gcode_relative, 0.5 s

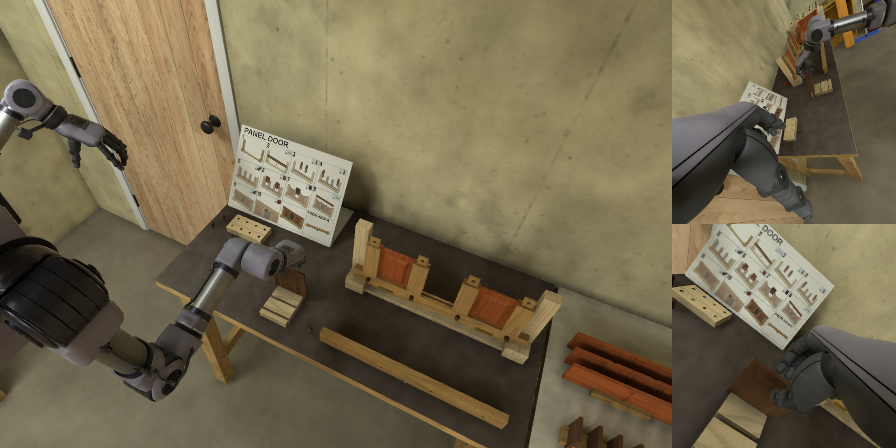R 520 -262 147, 10 0 -99, 99 5 10, 23, tips 14 28 124, 22 65 125, 5 65 125, -11 40 66, -27 37 59. L 440 260 374, 0 1 -100, -50 87 1, 96, tips 15 12 123, 26 -105 124, 5 -106 125, -16 -106 122, -40 -102 103. Base. Camera -71 -694 1141, 60 29 -74, 46 -89 2

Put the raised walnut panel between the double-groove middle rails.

T1 G91 G1 X0.2 Y-0.1 Z-0.7 A0.0 B0.0 C0.0 S10.2
T1 M100 (thumb) 0.6 7.2 0.0
T1 M100 (index) -0.6 -7.0 0.0
T1 M100 (middle) 0.0 -6.1 0.1
